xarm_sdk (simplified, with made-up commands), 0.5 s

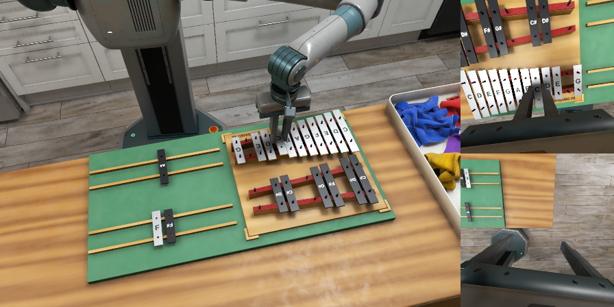R 480 -363 1141, 0 0 -100, 0 -100 0, 128. L 461 408 888, 0 0 -100, 14 -99 0, 21. Base. Camera 1095 259 1727, -57 1 -82, 6 100 -3
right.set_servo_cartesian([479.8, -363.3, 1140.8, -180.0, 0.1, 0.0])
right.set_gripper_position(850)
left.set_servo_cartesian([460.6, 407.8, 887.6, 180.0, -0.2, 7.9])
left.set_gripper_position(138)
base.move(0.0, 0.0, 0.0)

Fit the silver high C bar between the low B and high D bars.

right.set_servo_cartesian([479.7, -363.4, 1140.8, -179.9, 0.1, 0.0])
left.set_servo_cartesian([460.7, 406.0, 879.2, 179.9, -0.2, 7.9])
left.set_gripper_position(0)
